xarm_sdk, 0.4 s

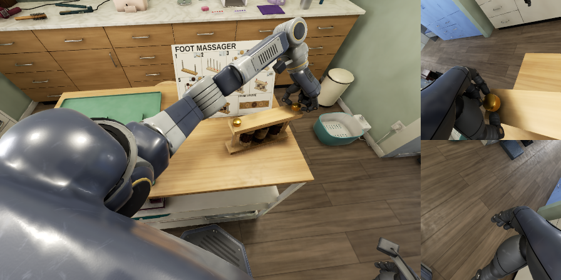R 277 -330 888, -17 12 -98, 80 -56 -21, 96, tips 15 -12 123, 21 106 124, 4 106 125, -13 107 122, -28 104 102. L 619 25 1017, 0 0 -100, 5 100 0, 20, tips 17 -22 106, 17 -71 108, 7 -43 72, -10 -40 63, -21 -39 57. Base. Head 33 56. Camera 93 39 1446, 47 31 -83, 55 -83 0
right.set_servo_cartesian([276.6, -329.6, 888.0, -167.9, 0.0, 54.7])
right.set_gripper_position(850)
right.move_thumb(14.9, -12.0, 123.1)
right.move_index(21.1, 105.6, 124.2)
right.move_middle(4.0, 106.3, 125.3)
right.move_ring(-12.5, 106.7, 121.6)
right.move_little(-28.1, 104.4, 102.2)
left.set_servo_cartesian([619.2, 24.7, 1017.1, 179.8, -0.2, 177.4])
left.set_gripper_position(175)
left.move_thumb(17.3, -22.3, 106.2)
left.move_index(17.0, -71.1, 107.7)
left.move_middle(6.7, -42.9, 71.9)
left.move_ring(-9.8, -40.3, 62.7)
left.move_little(-21.2, -39.3, 56.8)
base.move(0.0, 0.0, 0.0)
head.move(33.5, 55.6)

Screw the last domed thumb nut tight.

right.set_servo_cartesian([276.4, -328.9, 888.3, -167.9, 0.0, 54.7])
left.set_servo_cartesian([618.0, 27.4, 1017.2, 179.5, -0.1, 219.4])
left.set_gripper_position(180)
left.move_thumb(17.2, -22.2, 106.2)
left.move_index(16.2, -70.4, 108.2)
left.move_middle(5.7, -43.7, 73.8)
left.move_ring(-9.8, -40.3, 64.7)
left.move_little(-21.1, -39.1, 59.7)
base.move(0.1, 0.0, 0.0)
head.move(33.4, 55.5)
